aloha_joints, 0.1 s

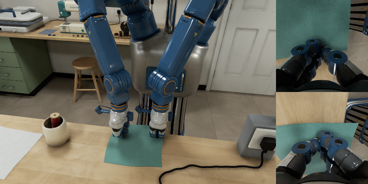R joints 12 65 11 94 -61 34 -125, 494 -149 22, 1 0 -100, -99 12 -1, 0, tips 0 -7 115, 16 2 117, -17 2 117. L joints -18 73 -4 89 -34 28 43, 473 -9 24, 0 0 -100, -100 9 0, 0, tips 0 3 115, 15 -8 119, -16 -7 119. Torso joints 331. Camera 1030 -7 569, -82 -12 -55, -15 99 1
[-0.311, 1.268, -0.071, 1.558, -0.592, 0.491, 0.746, 0.00, 0.000, 0.003, 0.115, 0.015, -0.008, 0.119, -0.016, -0.007, 0.119, 0.211, 1.141, 0.188, 1.634, -1.073, 0.592, -2.188, 0.00, 0.000, -0.007, 0.115, 0.016, 0.002, 0.117, -0.017, 0.002, 0.117, 0.331]

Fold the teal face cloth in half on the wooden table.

[-0.313, 1.270, -0.070, 1.565, -0.595, 0.492, 0.740, 0.00, 0.000, -0.002, 0.112, 0.016, -0.004, 0.117, -0.016, -0.004, 0.118, 0.214, 1.137, 0.184, 1.651, -1.071, 0.584, -2.173, 0.00, 0.000, -0.002, 0.113, 0.015, -0.002, 0.114, -0.016, 0.001, 0.116, 0.331]
